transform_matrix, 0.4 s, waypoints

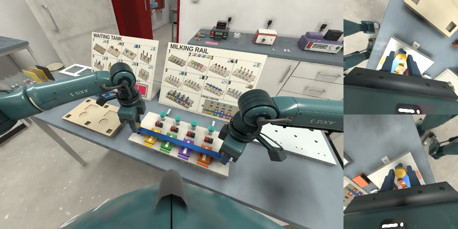R 316 -177 76, 0 0 -100, -78 63 0, 34. L 443 135 76, 0 0 -100, 100 -9 0, 34. Base. Head 0 45. Camera 110 0 473, 70 0 -71, 0 -100 0
right matrix: -0.626 -0.780 0.001 0.316 -0.780 0.626 0.001 -0.177 -0.001 0.000 -1.000 0.076; gripper: 0.034
left matrix: 0.087 0.996 -0.003 0.443 0.996 -0.087 0.003 0.135 0.002 -0.003 -1.000 0.076; gripper: 0.034
base: 0.000 0.000 0.000
head: -0.002 0.791

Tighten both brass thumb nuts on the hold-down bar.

right matrix: -0.629 -0.778 0.001 0.317 -0.778 0.629 0.000 -0.176 -0.001 0.000 -1.000 0.076; gripper: 0.017
left matrix: 0.091 0.996 -0.003 0.443 0.996 -0.091 0.003 0.135 0.003 -0.003 -1.000 0.076; gripper: 0.017
